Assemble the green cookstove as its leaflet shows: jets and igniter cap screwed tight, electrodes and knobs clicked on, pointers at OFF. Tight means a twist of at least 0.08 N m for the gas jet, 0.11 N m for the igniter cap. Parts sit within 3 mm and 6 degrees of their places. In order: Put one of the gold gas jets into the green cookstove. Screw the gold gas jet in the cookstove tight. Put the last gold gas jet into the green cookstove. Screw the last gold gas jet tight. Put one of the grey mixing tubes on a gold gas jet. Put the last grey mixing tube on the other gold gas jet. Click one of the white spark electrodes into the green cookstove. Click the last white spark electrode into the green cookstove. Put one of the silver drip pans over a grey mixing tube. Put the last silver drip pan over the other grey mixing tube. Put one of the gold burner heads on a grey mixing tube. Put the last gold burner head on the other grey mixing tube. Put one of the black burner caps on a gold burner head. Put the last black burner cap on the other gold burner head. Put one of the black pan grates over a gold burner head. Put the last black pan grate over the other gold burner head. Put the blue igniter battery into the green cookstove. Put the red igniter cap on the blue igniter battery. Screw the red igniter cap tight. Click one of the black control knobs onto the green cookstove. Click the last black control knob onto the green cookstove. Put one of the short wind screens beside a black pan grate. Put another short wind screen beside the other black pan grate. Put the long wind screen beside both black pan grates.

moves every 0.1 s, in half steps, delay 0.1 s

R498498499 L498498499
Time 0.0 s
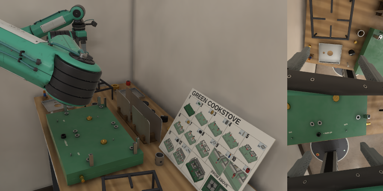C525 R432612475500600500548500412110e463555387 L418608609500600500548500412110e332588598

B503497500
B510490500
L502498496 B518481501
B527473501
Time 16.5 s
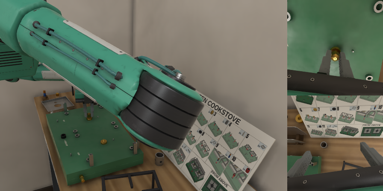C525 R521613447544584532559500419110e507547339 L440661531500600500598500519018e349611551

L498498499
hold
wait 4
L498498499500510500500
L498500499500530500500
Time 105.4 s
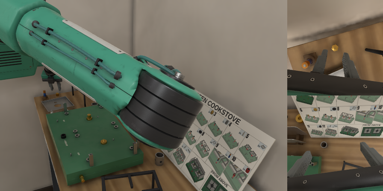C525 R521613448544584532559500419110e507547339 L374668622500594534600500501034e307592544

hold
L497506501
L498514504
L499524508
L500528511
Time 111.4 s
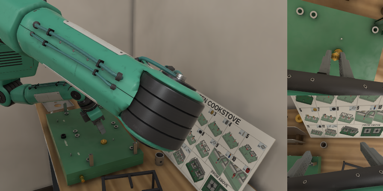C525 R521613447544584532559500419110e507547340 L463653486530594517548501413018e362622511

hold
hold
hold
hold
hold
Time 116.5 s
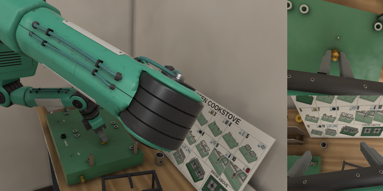C525 R521613447544584532559500419110e507547340 L464660484530594516547500412018e362622510

L503504499
L501504498
L499504497
hold
L497504497
hold
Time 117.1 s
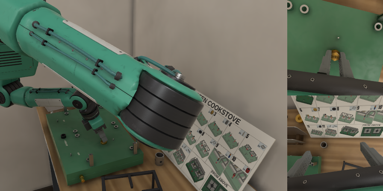C525 R521613447544584532559500419110e507547340 L464660484530594517548501412018e362622510

L494504498
L494504499
hold
L493504501
L492504503
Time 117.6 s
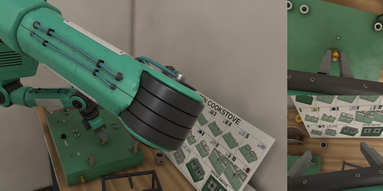C525 R521613447544584532559500419110e507547339 L464660484531594517548500412018e362622510

L494504504
L494506504
L495506507
L497506507
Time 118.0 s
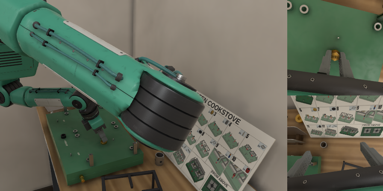C525 R521613447544584532559500419110e507547339 L464660484531594516547500412018e361622510

L498506506
L499506506
hold
L502506505
L503506503
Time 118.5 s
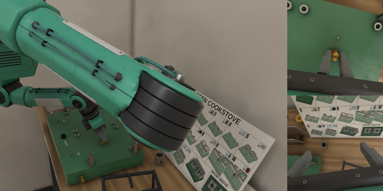C525 R521613447544584532559500419110e507547340 L464660484530594516547500412018e362622510

hold
L504504502
L502504501
L503504499
L501504498
hold
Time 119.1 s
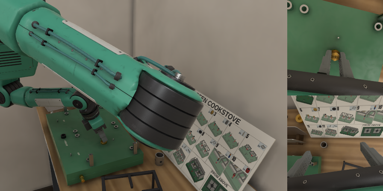C525 R521613447544584532559500419110e507547340 L464660484530594517548501412018e362622510

L500504496
L497504497
hold
L494504498
hold
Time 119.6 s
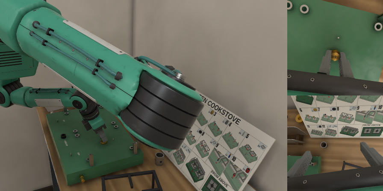C525 R521613447544584532559500419110e507547339 L464660484530594517548501412018e362622509

L494504499
hold
L493504501
hold
L495506502
hold
L496506500
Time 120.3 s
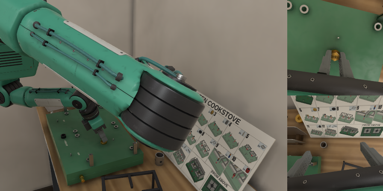C525 R521613447544584532559500419110e507547339 L464660484531594517547500412018e361622510

hold
L495506502
L495504502499502502500
L496506500499504502500
hold
